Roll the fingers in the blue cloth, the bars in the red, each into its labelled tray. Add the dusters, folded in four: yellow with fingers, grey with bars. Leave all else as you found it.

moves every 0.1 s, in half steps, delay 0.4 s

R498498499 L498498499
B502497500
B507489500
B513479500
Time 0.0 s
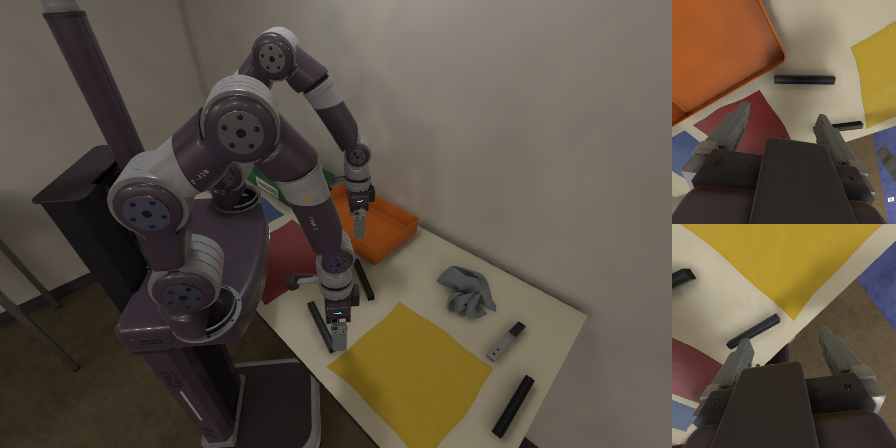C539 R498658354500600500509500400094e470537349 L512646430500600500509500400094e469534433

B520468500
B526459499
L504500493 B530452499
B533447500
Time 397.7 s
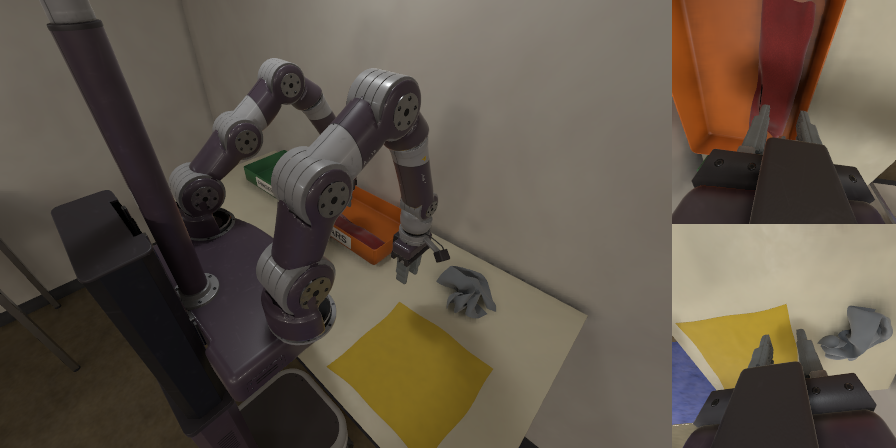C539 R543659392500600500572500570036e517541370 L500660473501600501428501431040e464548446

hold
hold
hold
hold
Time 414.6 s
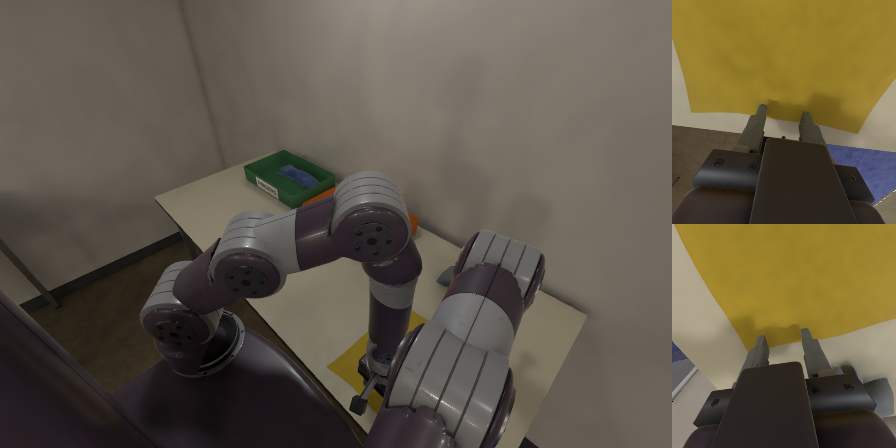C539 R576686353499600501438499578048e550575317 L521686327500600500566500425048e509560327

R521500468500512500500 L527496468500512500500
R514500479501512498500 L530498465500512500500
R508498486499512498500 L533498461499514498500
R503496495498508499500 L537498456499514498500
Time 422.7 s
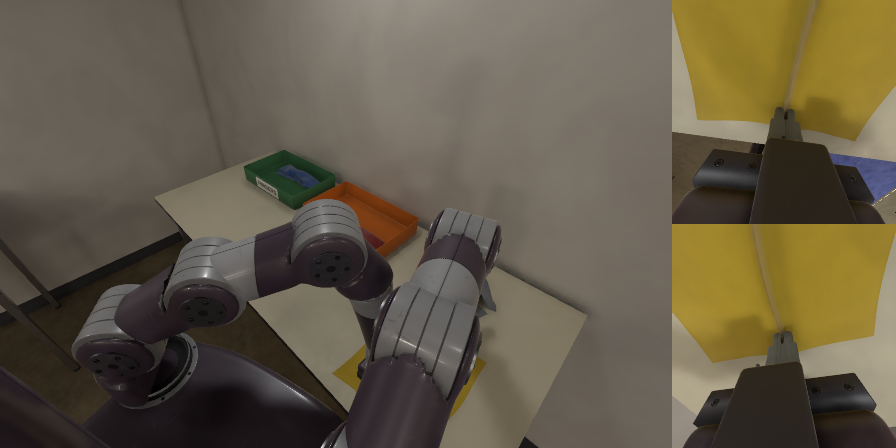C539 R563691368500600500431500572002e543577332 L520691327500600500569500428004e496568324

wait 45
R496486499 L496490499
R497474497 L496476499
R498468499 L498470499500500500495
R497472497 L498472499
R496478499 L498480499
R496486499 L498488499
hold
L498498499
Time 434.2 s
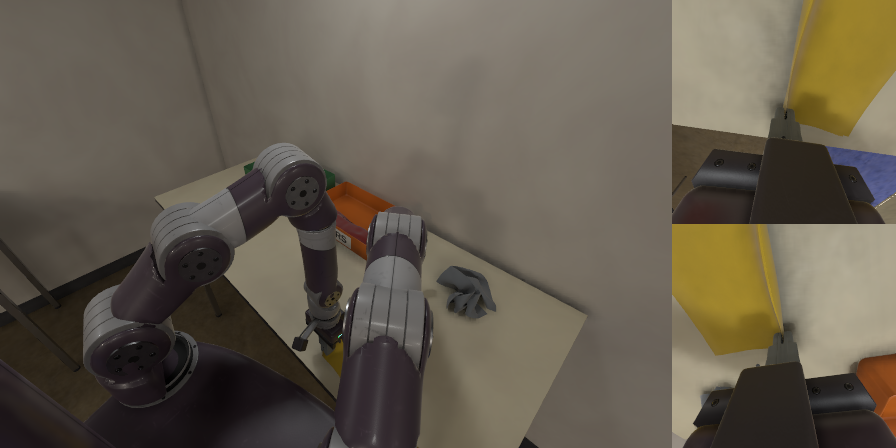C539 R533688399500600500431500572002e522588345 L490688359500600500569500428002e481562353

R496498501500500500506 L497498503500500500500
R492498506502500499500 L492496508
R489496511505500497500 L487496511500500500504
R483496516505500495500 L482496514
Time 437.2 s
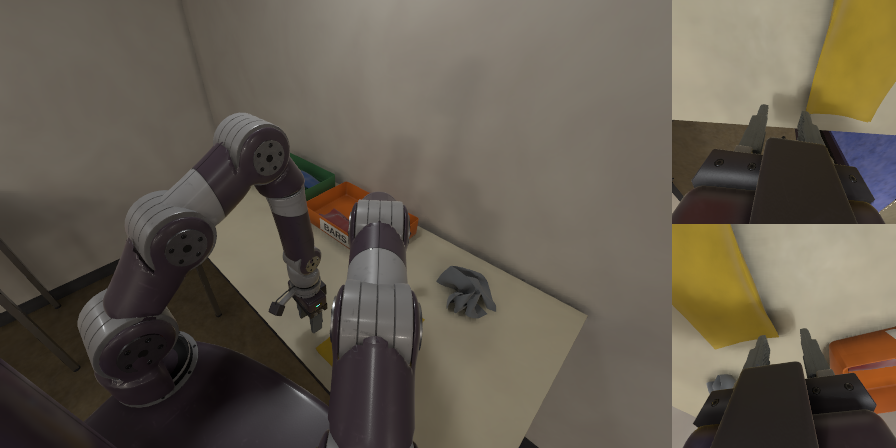C539 R527677404507600506441499581045e515580344 L480677371500600500559500419044e468552359

R519498445497536503504 L513498514500536500505
R514498448497534505500 L513498514500534500500
R513496452497536505500 L513498514500534500500
R508496455497536503500 L515498512501536498500
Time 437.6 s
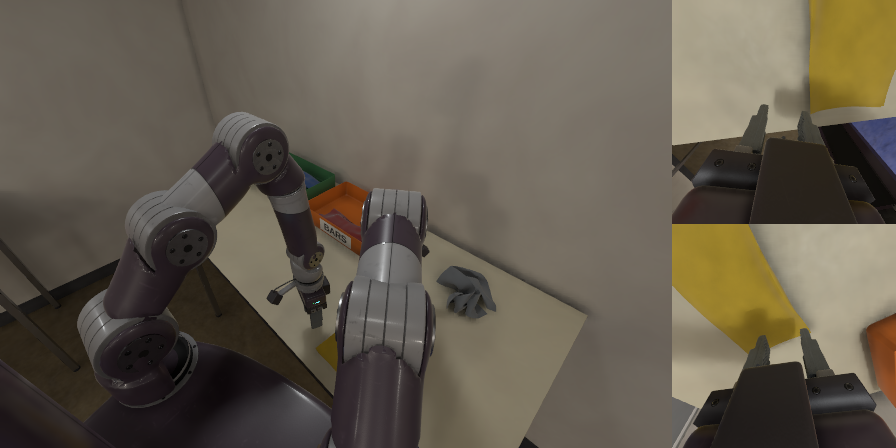C539 R533677392504600503464498593045e520573340 L482676374500600500536500407044e468552359

R504498455497536503500 L515498512501536498500
R499498458497536503500 L520500512500536500500
R496500460499536502503 L526502511502538501503
R495504457500538500500 L535504507502538501500
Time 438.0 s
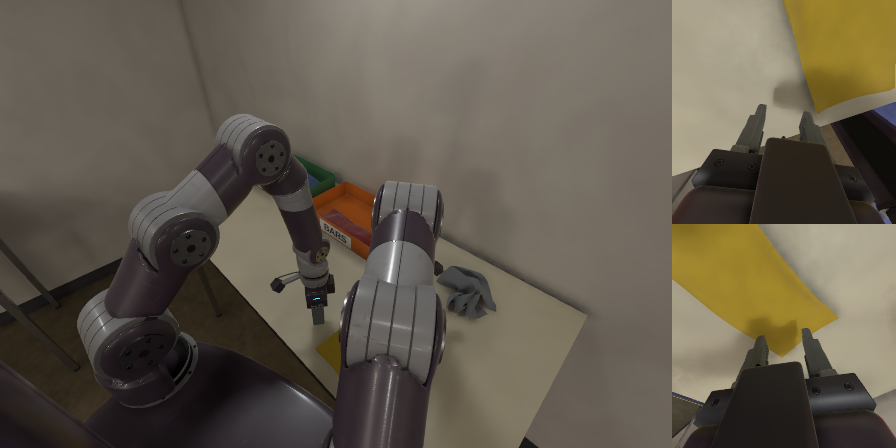C539 R536676381501600501490499599049e523567336 L485676377500600499511499401049e468553360

R492506452500538500495 L544506506500538500496
R489506456498538499500 L549508503501538498500
R485508457498538499500 L551508501501538498500
R484510460500538500500 L548508498501538498500
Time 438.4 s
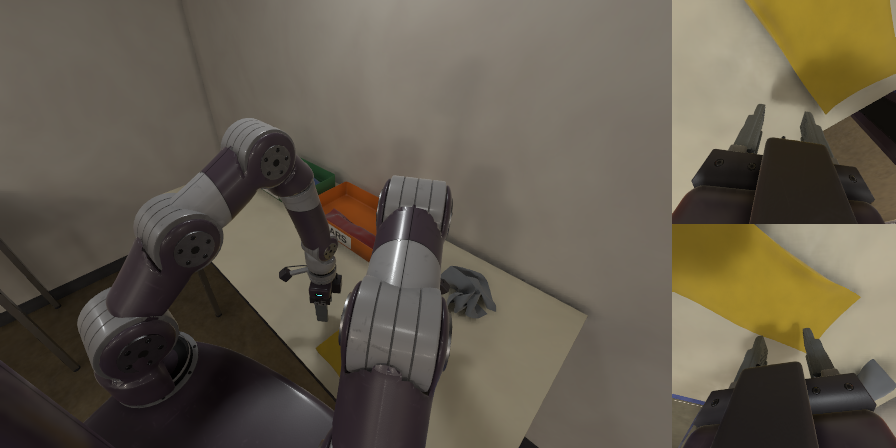C539 R536677373500600500516500599052e525564333 L490677380500600500483500401052e470555361

R485512465500538500500 L547510496500538500500
R487512472500538500500 L539512494500538500500
R489510480500536500500 L531512492501536498500
R489514487499528502500 L525516492501526498500
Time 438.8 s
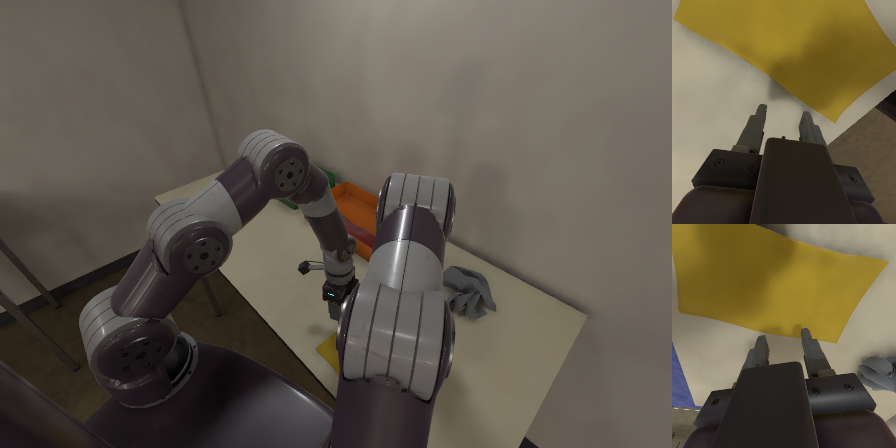C539 R534679364500600500543500590048e524561330 L500679381500600500456500410049e475559360

R491518494500516500500 L519520491501516498500
R493518496500510500500 L512518493501512498500
R495514497500510500500 L507514496500510500500
L503508497500506500500
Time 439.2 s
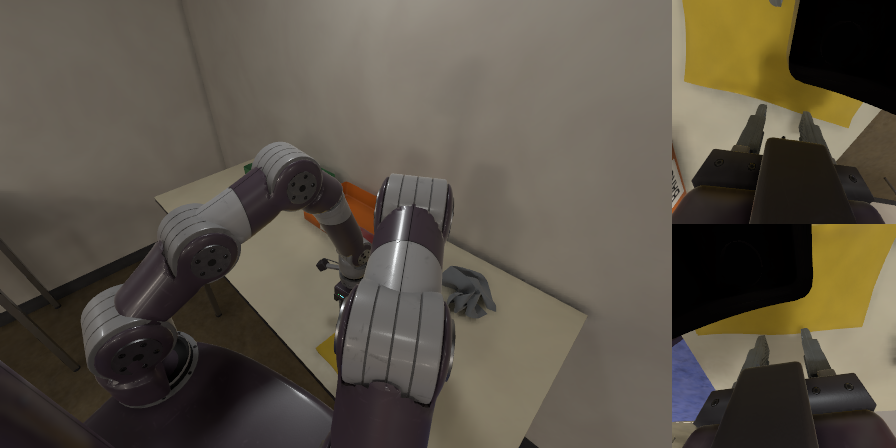C539 R531681359500600500566500575048e523561330 L508681379500600500434499425049e480563358

hold
R496498499
hold
hold
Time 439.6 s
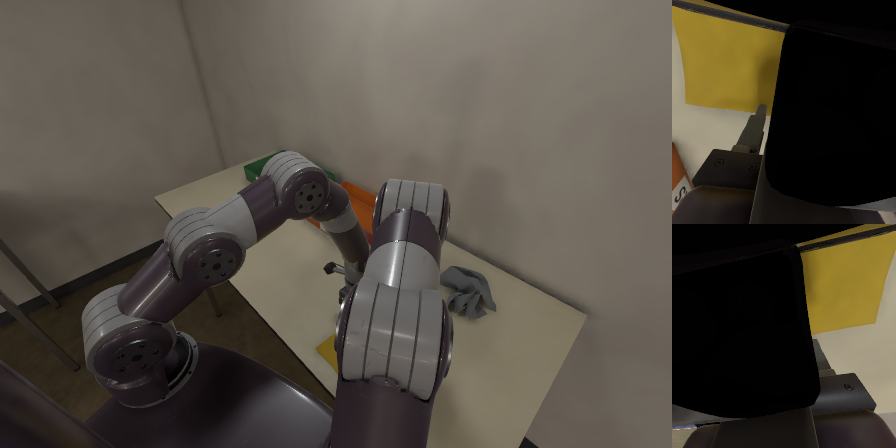C539 R530685358500600500572500569048e523564331 L511685379499600499428499431048e482567358

hold
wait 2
L498498499
hold
hold
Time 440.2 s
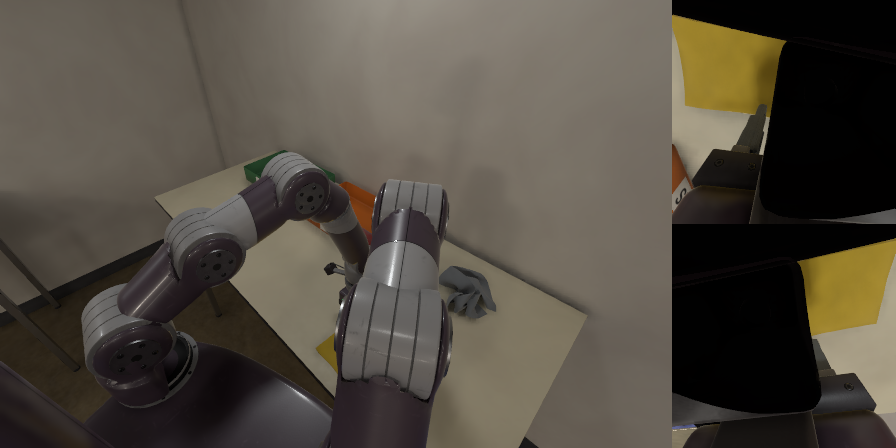C539 R530685358500600500572500569048e523564331 L511686378500600500428500431048e483568358

hold
R498510499500504500500 L504508499500504500500
R498520499500506500500 L509518498500506500500
R499524498500508500500 L507520498501508498500
R499518498500508500500 L504516499501508498500
R499512498 L500512500
R498508499 L500508500
R499506498 L499506498
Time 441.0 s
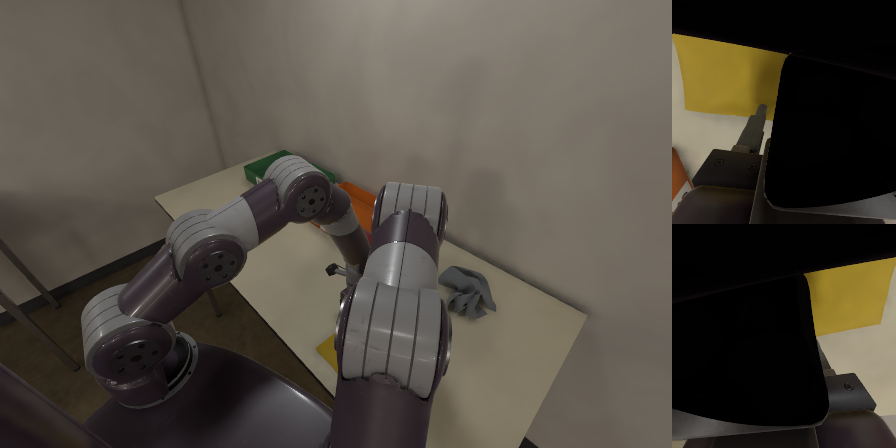C539 R530688358500600500574500567048e523567333 L512688378500600499426499433048e484571358

R499504498 L499504498
hold
R498504499 L500502500
R498504499500500500493 L500502500500500500492
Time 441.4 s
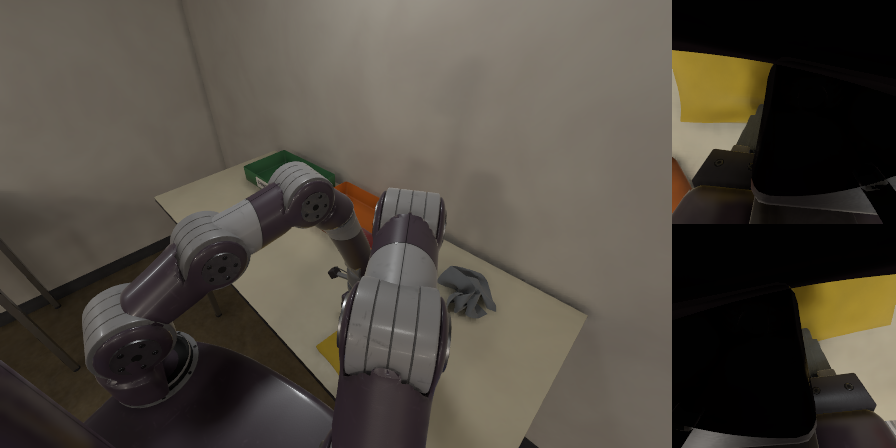C539 R530691358500600500576500565048e523568333 L513691379500600499424500435048e484572359

hold
L498502499
hold
hold
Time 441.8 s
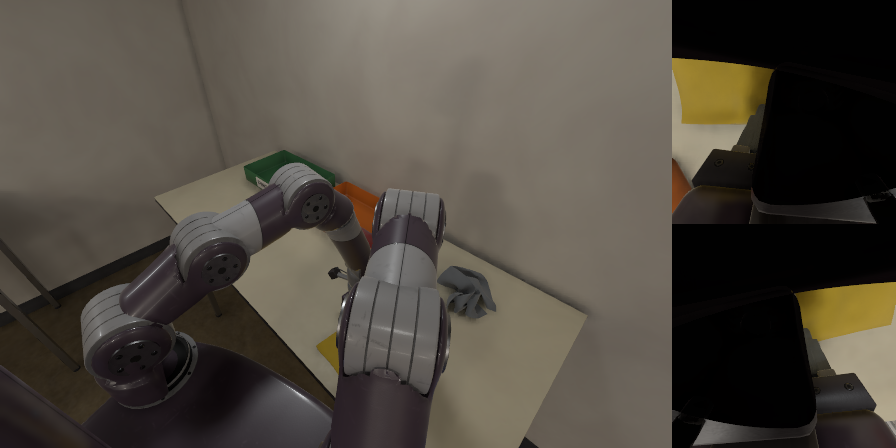C539 R530691358500600500576500565045e523569333 L513691379500600500424500435048e485573359

R498504499500500500493 L498502499500500500494
hold
hold
R499504498500500500494 L498502499500500500493
hold
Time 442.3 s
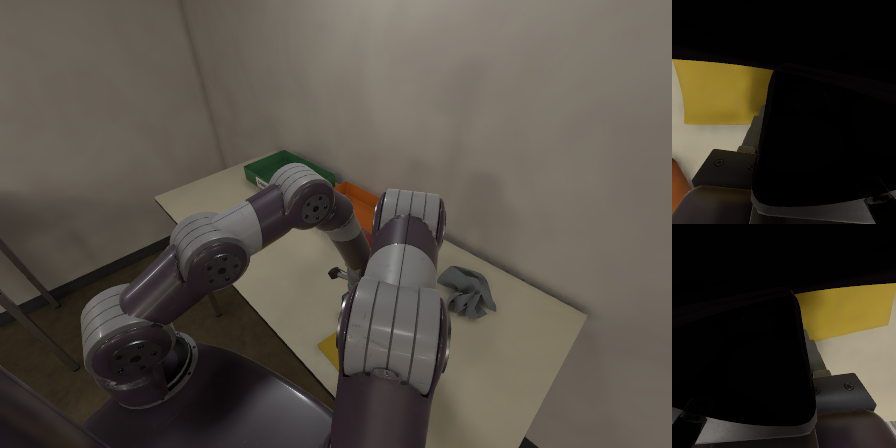C539 R530691358500600500576500565034e523569333 L513691379500600500424500435035e485573359

hold
R499504498498500499493 L498502499500500500493
hold
hold
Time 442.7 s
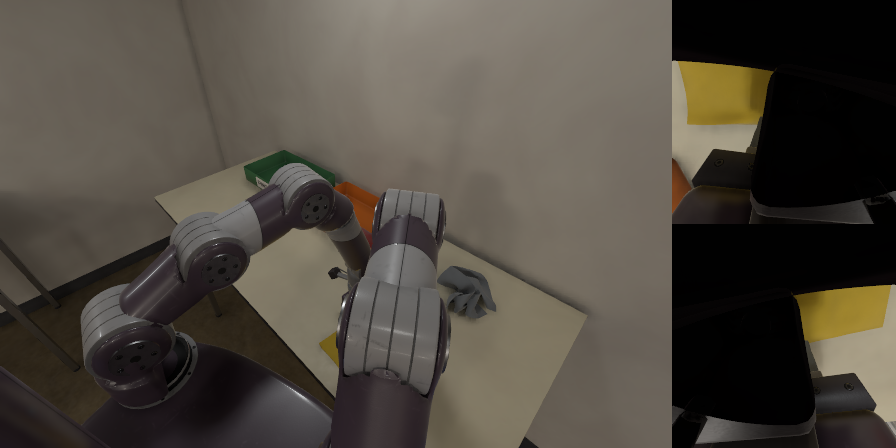C539 R530691359499600500576500565028e523569333 L513691379500600500424500435028e485573359

hold
R501506498500500500493 L498502499500500500494
hold
hold
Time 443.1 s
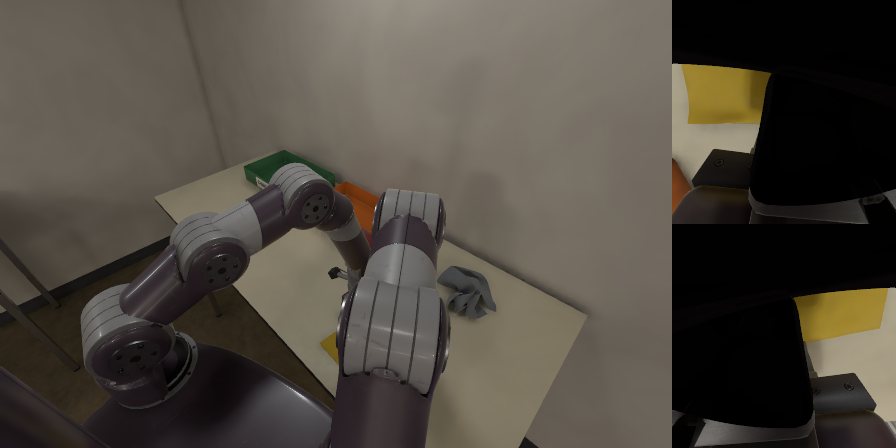C539 R530691359499600500576501565022e523569334 L513691379500600500424500435021e485573359

hold
R499504498501500498494 L499502498500500500493
hold
hold
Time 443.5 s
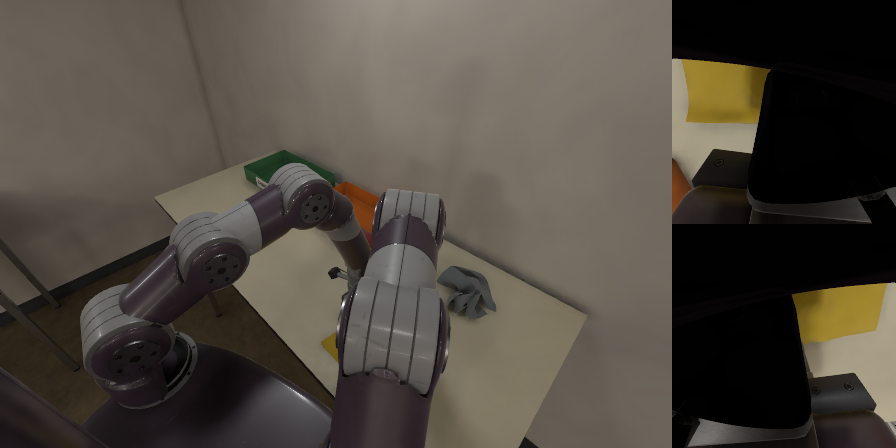C539 R530691359499600500576501565015e523569333 L513691379500600500424500435016e485573359

hold
R501504498498500499497 L498502499500500500497
L498502499500500500497
hold
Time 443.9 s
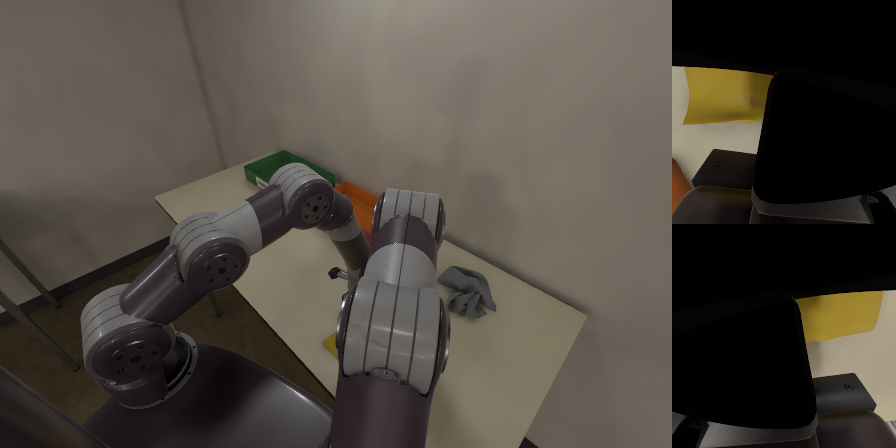C539 R530691359500600500576500565009e523569333 L513691379500600500424500435010e485573359

R499504498500500500500
hold
hold
L499502498
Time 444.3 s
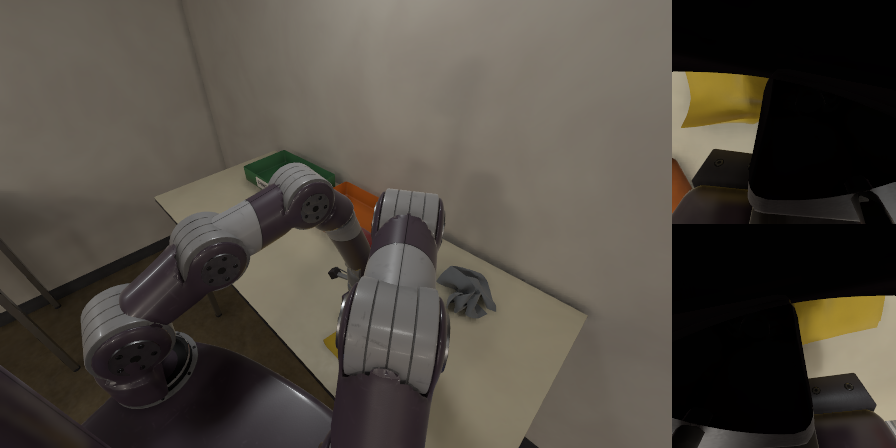C539 R530691359500600500576500565003e523569334 L513691379500600500424500435006e485573359

hold
L498502499500500500490
hold
hold
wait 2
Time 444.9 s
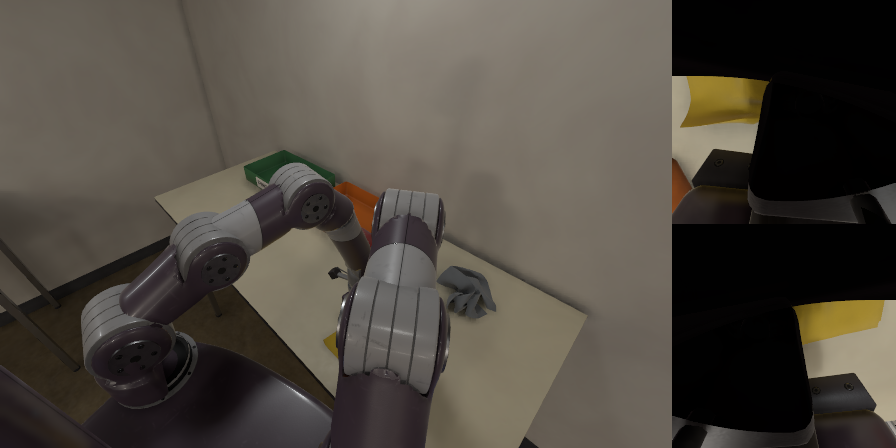C539 R530691359500600500576500565003e523569333 L513691378500600500424500435003e485573359

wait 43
R499488498 L498484499
R499474498 L498468499
R499466498 L499462498
R497468497 L497470497
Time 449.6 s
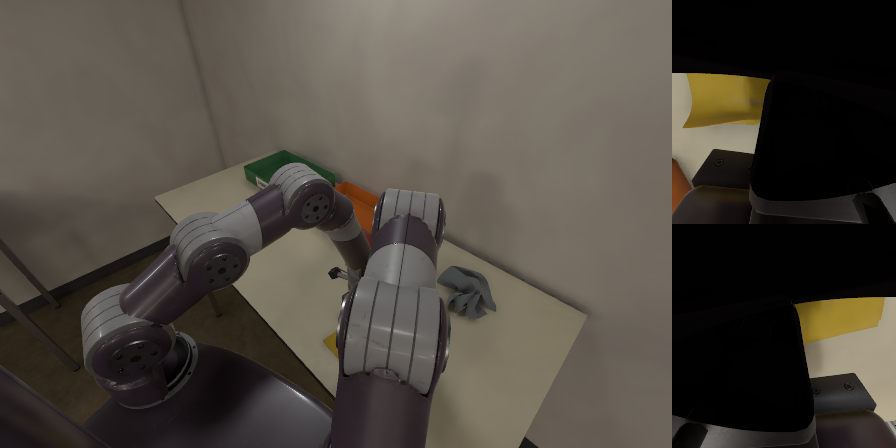C539 R530691359500600500576500565003e523569333 L513691378500600500424500435003e485573359

R499474498 L497478497
R499484498 L498484499
R500492500
hold
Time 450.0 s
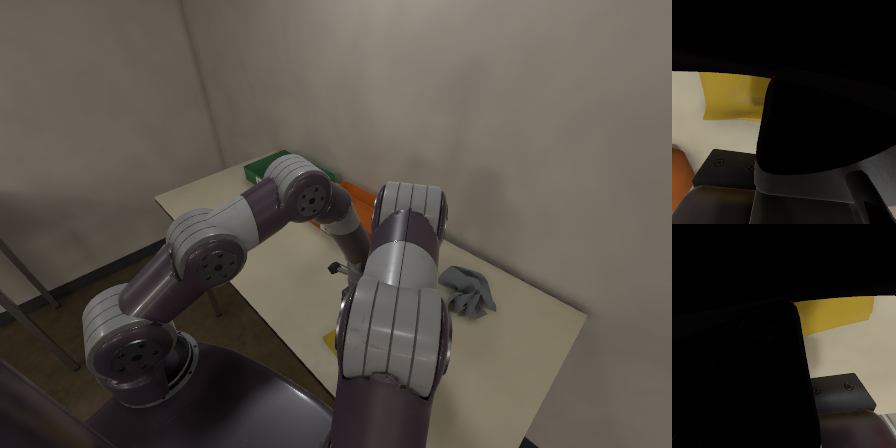C539 R530686359500600500576500565003e523565332 L513685378500600500424500435003e483569358

hold
hold
hold
R499480498 L499480498
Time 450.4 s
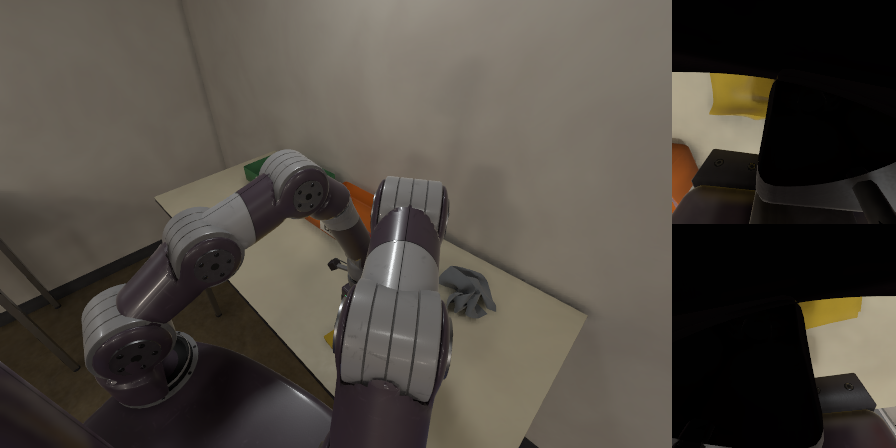C539 R530683359500600500576500565003e522562330 L513683378500600500424500435003e482566357

R501460498 L499462498
R499450498 L499454498
R499454498 L501456498
R498454499 L501456498
R498456499 L500456500
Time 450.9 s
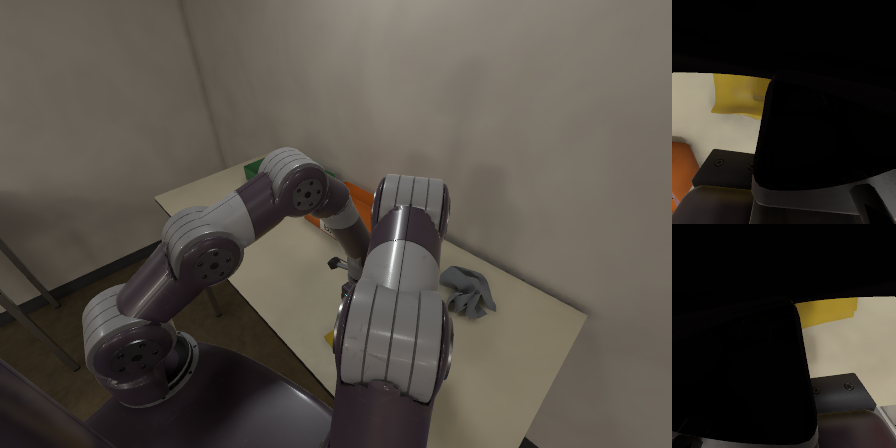C539 R530680359500600500576500565003e522561330 L513680378501600500424500435003e482565357

R498454499 L498452499
R499452498 L498450499
R499450498 L499448498
R498452499 L499450498
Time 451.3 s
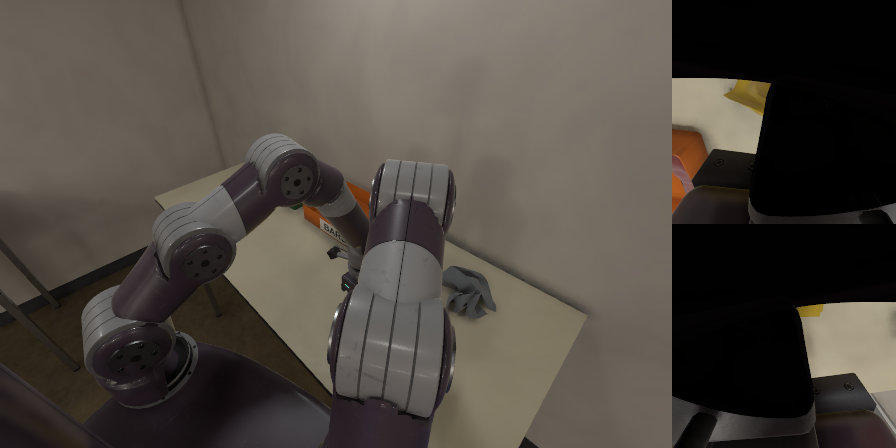C539 R530669359500600500576500565003e521552324 L513670378501600500424500435003e478557354

R498462499 L499462498
R498474499 L498474499
R500486500 L500486500
L500494500
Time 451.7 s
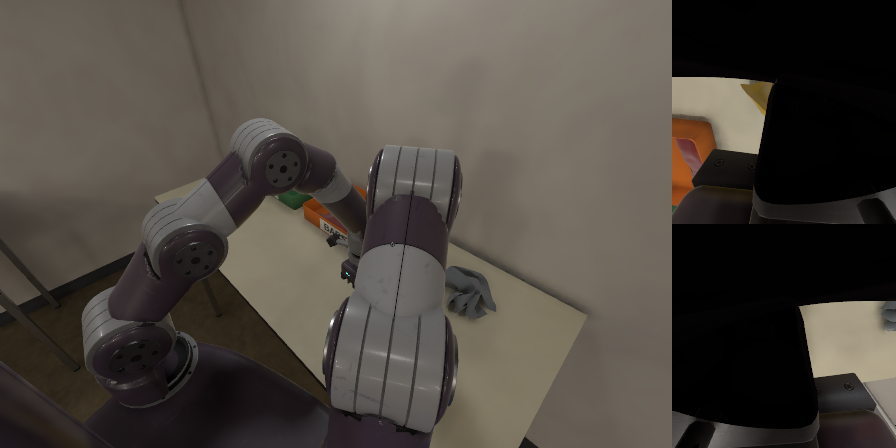C539 R530661358500600500576500565003e520547320 L513661378501600500424500435003e476552352

hold
hold
hold
hold
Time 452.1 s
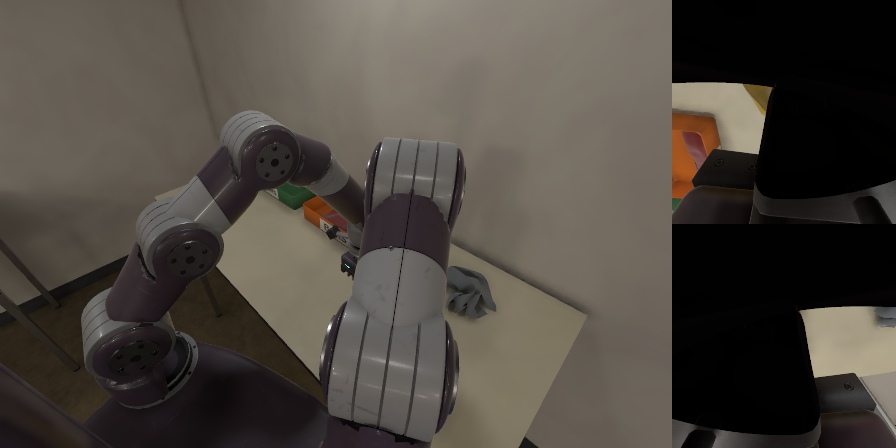C539 R530656359500600500576500565003e519544317 L513656378500600500424500435003e474549350

hold
hold
hold
hold
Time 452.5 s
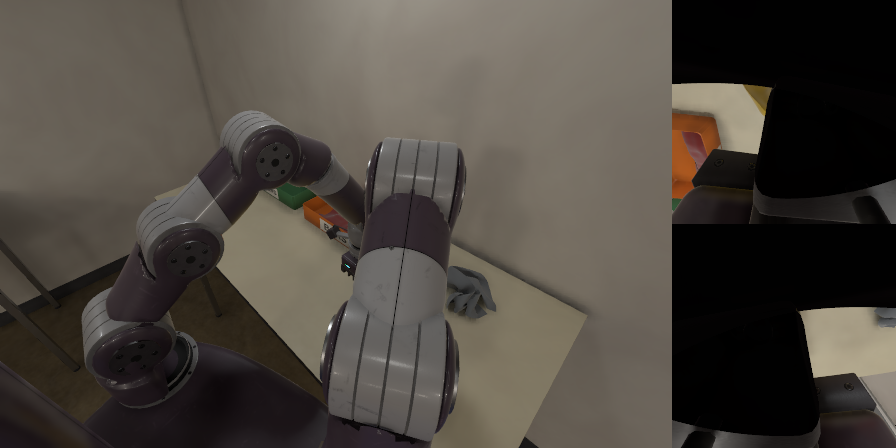C539 R530656359500600500576500565003e519544317 L513656378500600500424500435003e474549350

R497486512501494498500 L494484509502494499500
R493472525502488499500 L487470517502486499500
R491466533502484499500 L484464523502484499500
R493466533502484499500 L483466524502484499500
R495468534502484499500 L483468524502484499500
R495466534502484499500 L483468524501484498500
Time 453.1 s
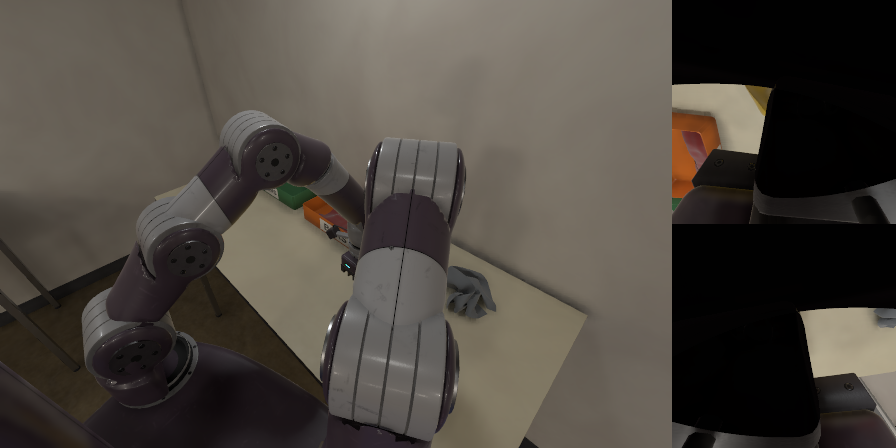C539 R530655360500600500575500566003e519544317 L513655379501600500425501434003e473548350

R495466534502484499500 L484466523502484501500
R495468534503484497500 L486466521502484499500
R495468534503484497500 L486466521502484499500
R496468532502484499500 L486468521502484499500
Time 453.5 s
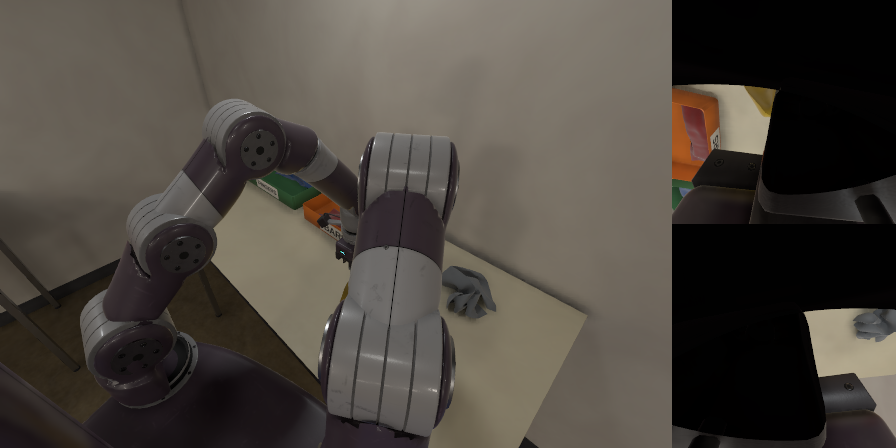C539 R528648368501600502566498575003e517542318 L509647385502600502434503425003e467543351

R497478520 L491480512
R498492506500496500500
hold
L501498498
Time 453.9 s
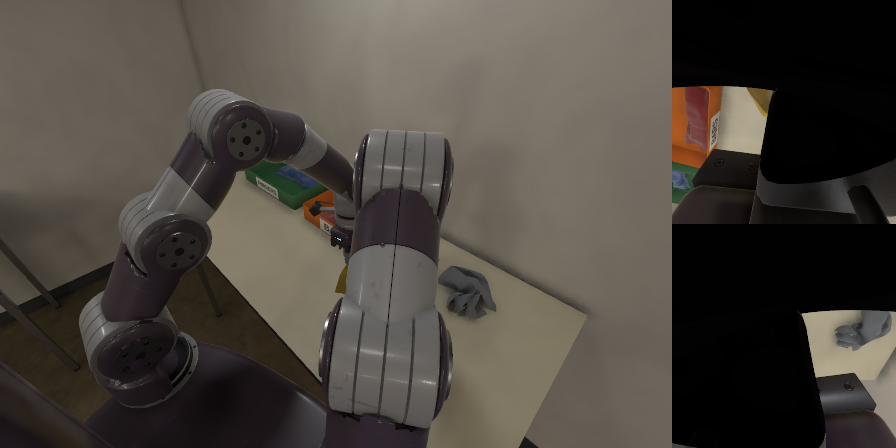C539 R528642374503600503558496582003e516542318 L507641389503600503442504418003e464541351

hold
hold
B501503500
B503508499
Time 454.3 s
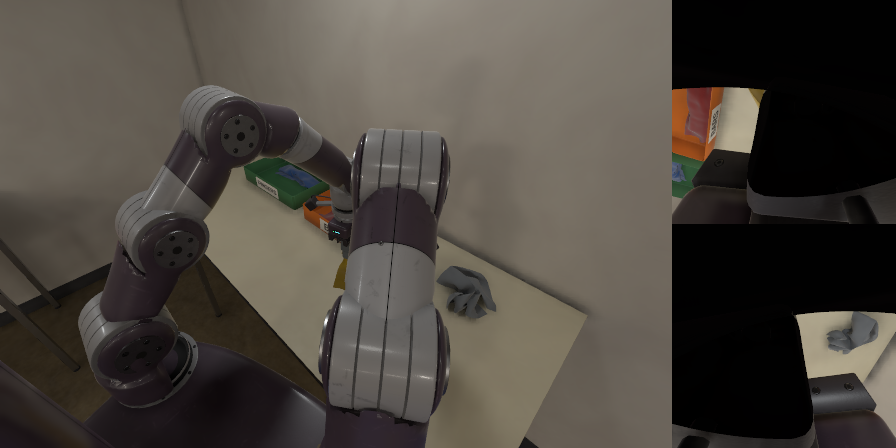C539 R527639377502600504554496584003e516542319 L506639391503600504445505416003e463540351

B505514497
B507519496
B510524495
B512529493
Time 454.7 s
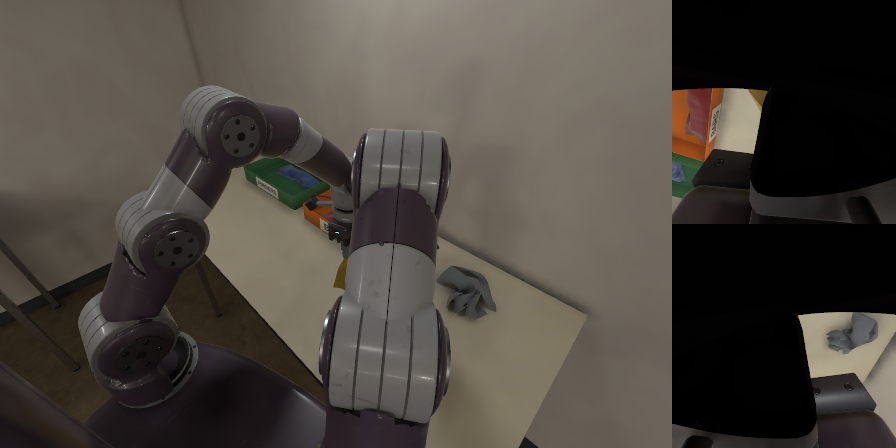C539 R527639377502600504554495584003e515542320 L506639391503600504445505416003e462540352

B514534492
B515539491
B517543491
B519548490
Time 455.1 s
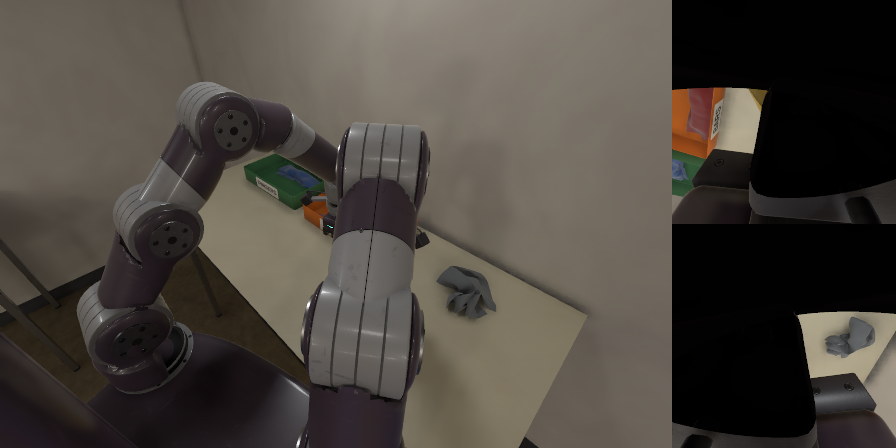C539 R523639382502600504555495584003e511542325 L502639397503600504445505417003e458540357

B521552489
B522556488
B523558487
B524561486
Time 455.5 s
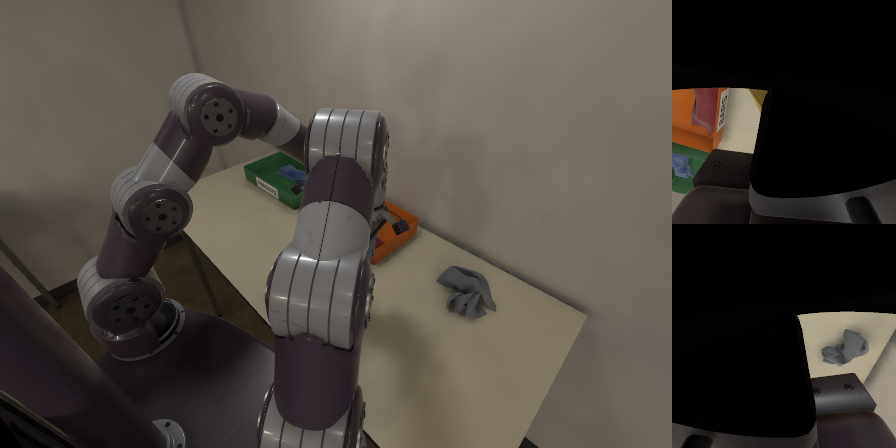C539 R515639394502600504557495582003e501542337 L494639409503600504442505418003e450540370

B525564486
B527567486
B528569485
B528570485
